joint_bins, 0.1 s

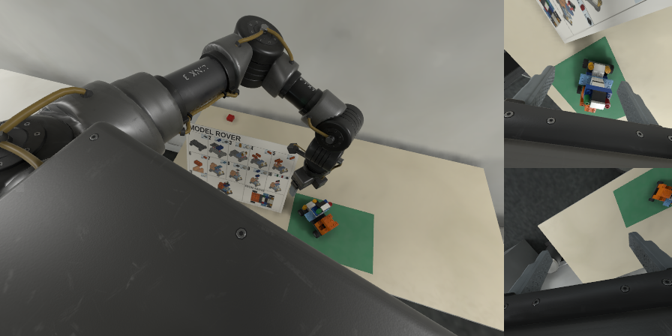R joints -4 136 2 124 -58 34 137, 357 -478 549, 0 0 -100, 0 100 0, 110. L joints 82 2 -111 98 -70 -11 68, 423 25 210, 0 0 -100, 88 -47 0, 90. Torso joints 885. Base. Head 32 62. Camera 105 34 831, 40 25 -88, 53 -85 0

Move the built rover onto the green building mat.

done
